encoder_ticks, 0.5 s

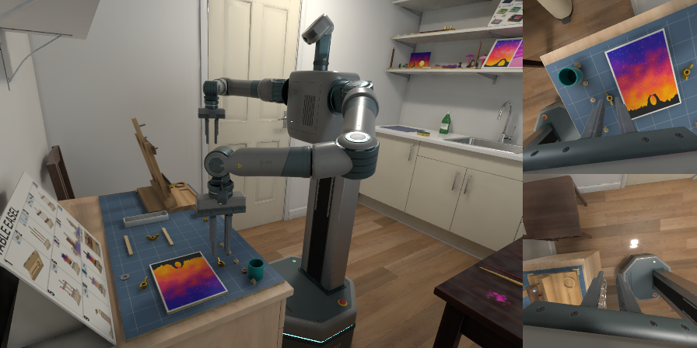R joints 90 78 -91 138 90 -90 -16, 392 -379 1016, 0 0 -100, -97 26 0, 30. L joints 68 45 -78 86 74 -85 -62, 655 326 862, 0 0 -100, 98 -22 0, 25. Torso joints 764. Base. Camera 950 983 1324, -51 -80 -31, -85 52 5
3075,2938,1015,3614,3068,1029,1871,30,2817,2555,1163,3024,2895,1080,1338,25,764,0,0,2048

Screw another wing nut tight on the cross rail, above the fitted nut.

3075,2938,1015,3614,3068,1029,1871,30,2781,2545,1157,2997,2872,1121,1322,25,764,0,0,2048
